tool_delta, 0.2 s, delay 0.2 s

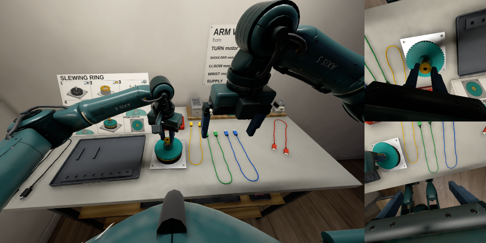R 116 228 220, 0 100 0, 100 0 6, 110. L -59 373 323, 0 100 0, -94 0 35, 28. Base. Camera 484, 0 66 75, 100 0 0

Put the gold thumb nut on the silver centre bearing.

L499500504500500500489 B500500500
